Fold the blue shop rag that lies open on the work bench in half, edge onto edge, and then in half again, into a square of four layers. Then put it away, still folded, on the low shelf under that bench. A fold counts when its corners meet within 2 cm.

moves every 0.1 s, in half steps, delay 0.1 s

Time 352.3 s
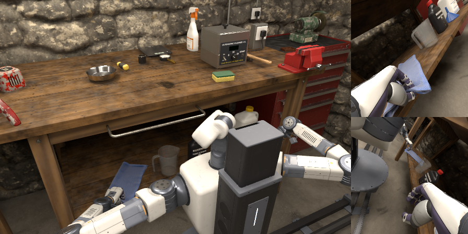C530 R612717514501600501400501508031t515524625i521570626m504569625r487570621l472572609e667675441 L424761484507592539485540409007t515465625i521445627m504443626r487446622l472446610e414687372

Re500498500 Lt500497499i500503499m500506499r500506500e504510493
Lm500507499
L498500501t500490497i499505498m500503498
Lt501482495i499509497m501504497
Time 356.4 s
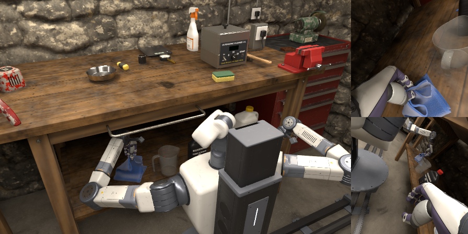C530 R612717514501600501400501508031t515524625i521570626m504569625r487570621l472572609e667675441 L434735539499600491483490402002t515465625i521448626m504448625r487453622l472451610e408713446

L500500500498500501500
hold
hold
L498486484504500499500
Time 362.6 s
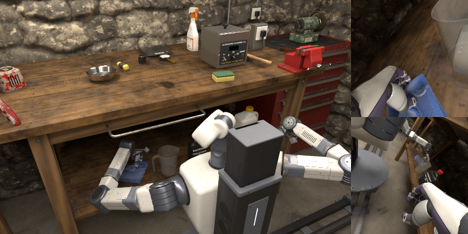C530 R612717514501600501400501508031t515524625i521570626m504569625r487570621l472572609e667675441 L438759552500600496483496402032t515478624i521432625m504431625r488431622l472429610e415724451

L502500506504500501500i500497500m500497500l500497500
L502498506504500501500
L501498504506500498500
L501500504506500498500
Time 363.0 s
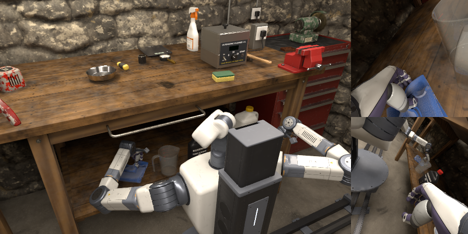C530 R612717514501600501400501508031t515524625i521570626m504569625r487570621l472572609e667675441 L438758553500600499483499401037t515480625i521428625m504428625r488427622l472425610e415725451

L501500502506500498500
L501500502
hold
Lt500498500
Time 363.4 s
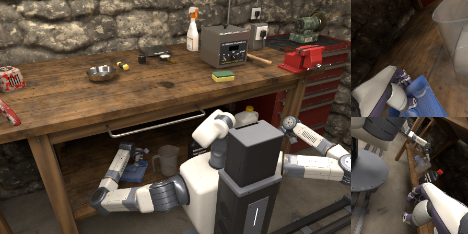C530 R612717514501600501400501509031t515524625i521570626m504569625r487570621l472572609e667675441 L438758554501600503483503401037t515480625i521428625m504427625r488427622l472425610e415725450

hold
Lt500501499i500497500m500497500r500497500l500496500
L501500504498500501500t501503499
L502502506t501505499i500495500m500495500r500495500l500495499
L502502506t501506500i500496500m500496500r500496500l500496499
L501500504501500502500t500505500i500496500r500496500l500497500
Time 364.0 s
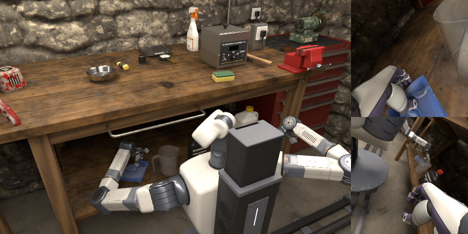C530 R612717514501600501400501509031t515524625i521570626m504569625r487570621l472572609e667675441 L438758554501600502483502401045t515483624i521423625m504423625r488423622l472421609e415725451

L501498504t500504500i500498500m500498500r500498500
L501500504502500499500t500503500
hold
Lt500499501
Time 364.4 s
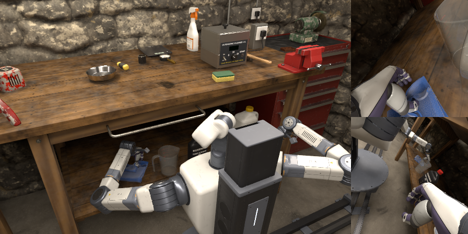C530 R612717514501600501400501508031t515524625i521570626m504569625r487570621l472572609e667675441 L438758555500600503483503401052t515488624i521421625m504421625r488420622l472418609e416725451

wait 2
Lt500498500
L501502502492500502500t500497500i500501500m500501500r500506500l500506500
L501508504476498504500t500491499i500505500m500503500
L501508504470500506500t500499500i500501500m500501500
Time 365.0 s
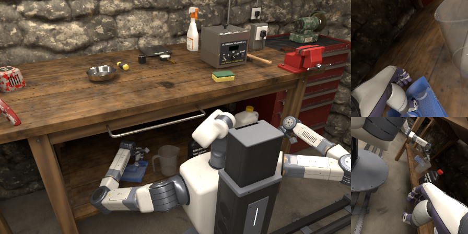C530 R612717514501600501400501508031t515524625i521570626m504569625r487570621l472572609e667675441 L438758555500600501483501401050t515486625i521421625m504421625r488421622l472420610e416725452

L500506500476500504500t500492499i500504500m500503500r500503500l500503500
L499504496486500502500t500496500i500504500m500505500
L499502496
L498500494t500497500i500505500m500505500r500503500l500503500
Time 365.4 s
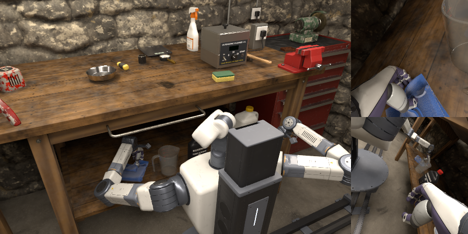C530 R612717514501600501400501508031t515524625i521570626m504569625r487570621l472572609e667675441 L438760555497599484484484403039t515479624i521426625m504425625r488427622l472425609e418722460

L498500492t500499500i500502500m500501500r500505500l500505500
L498498492504500501500t500493499i500504499m500502499r500505500l500505500
L498498492508500500500t500497500i500504500m500505500
L498496492510500497500t500497500i500505500r500504500l500504500
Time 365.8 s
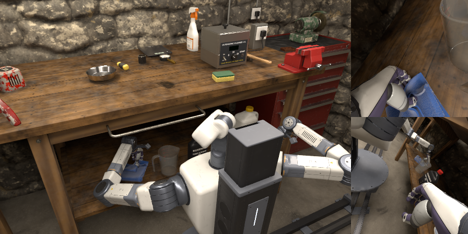C530 R612717514501600501400501508031t515524625i521570626m504569625r487570621l472572609e667675441 L438760553497599485484484403031t515476624i521430625m504428625r488432622l472430610e418722458

L498496492508500498500t500498501
L500500494t500497500i500505500m500505500r500505500l501505500
L500500494t500497500i500505500m500505500
L498500494t500496500i500505500m500505500r500505500l500506500
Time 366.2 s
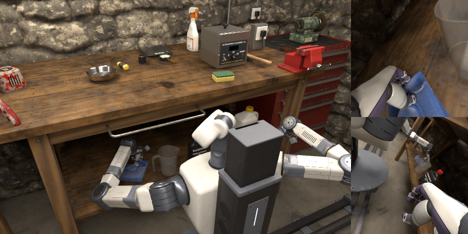C530 R612717514501600501400501508031t515524625i521570626m504569625r487570621l472572609e667675441 L438759552498599490484490402022t515472624i521435625m504434625r488436622l472434610e416723455

L498500494498500501500i500505500m500505500r500505500l500506500
L498500494496500501500t500497500i500505500m500505500r500505500l500506500
L498500494t500496500i500505500m500505500r500505500l500506500
L498500494i500506500m500505500r500505500l500506500
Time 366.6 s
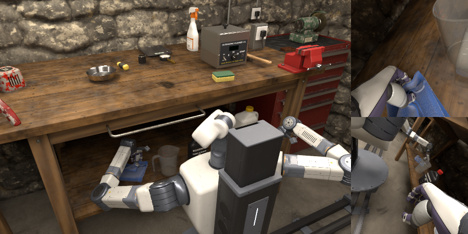C530 R612717514501600501400501509031t515524625i521570626m504569625r487570621l472572609e667675441 L438759551498599489484488402012t515468624i521441626m504441625r488442622l472441610e416723454

L498500494502500499500t499496500i500506500m500506500r500506500l500506500
L500498494506500498500t499495500i500507500m500506500r500506500l500506499
L500498494508500498500t500493499i500508498m500506499r500506500
L499500496508500498500t500495499i500508498m500507499
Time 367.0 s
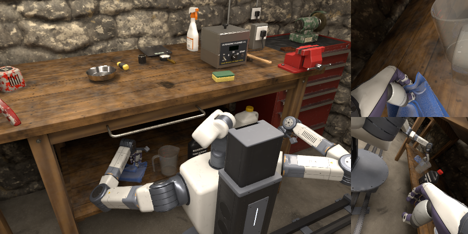C530 R612717514501600501400501509031t515524625i521570626m504569625r487570621l472572609e667675441 L437759550498599490484490402006t515467625i521446627m504446626r488449622l472449609e415723452

Lt501489497i499507498m501504498
Lt501481494i499510496m501505497
Lt502473491i498514495m501507496
L500500500t502473490
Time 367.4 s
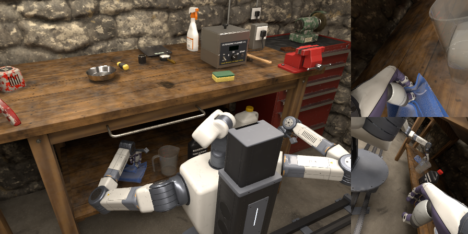C530 R612717514501600501400501509031t515524625i521570626m504569625r487570621l472572609e667675441 L437759549499600493484493402004t515468626i521449626m504448626r488452622l472451609e414724450

hold
hold
L499488498496500501500i499515494
L497472497492500502500
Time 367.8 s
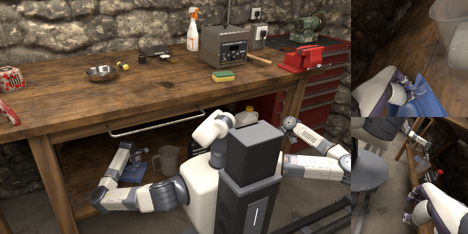C530 R612717514501600501400501508031t515524625i521570626m504569625r487570621l472572609e667675441 L437759549499600493484493402003t515466625i521448626m504448626r488452622l472451609e414724450

L498456492492500502500
L498446484494500500500
L494438469
L492432455502500499500
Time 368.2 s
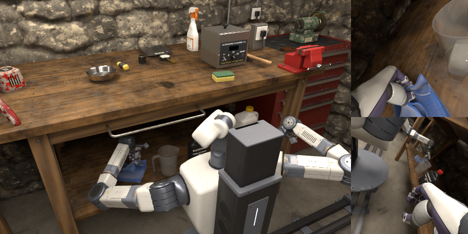C530 R612717514501600501400501509031t515524625i521570626m504569625r487570621l472572609e667675441 L437751547498599489484488402003t515466625i521448626m504448626r488453622l472451609e413720452

L489432443506500500500
L488436433508502498500
L489450428508500498500
L489466428510500497500
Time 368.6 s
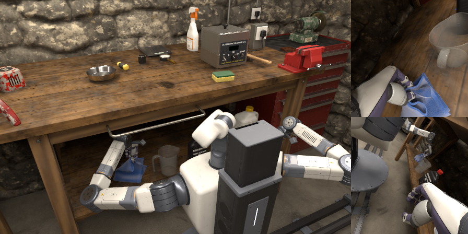C530 R612717514501600501400501508031t515524625i521570626m504569625r487570621l472572609e667675441 L435737536498600492483492402003t515466625i521448626m504448626r488453622l472451609e408715443

L488482433510500497500
L489498445508500498500e484478424
L495514464e492488448
L498522484498500499500e499500480
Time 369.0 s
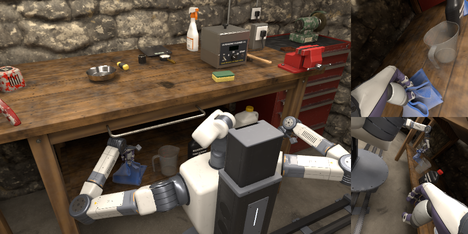C530 R612717514501600501400501509031t515524625i521570626m504569625r487570621l472572609e667675441 L433732522499600499484499401003t515466625i521448626m504447627r488453622l472451609e403711426

L501522510492500500500
L504520530490500501500t502475491
L508518545488500501500
L508518554486500504500
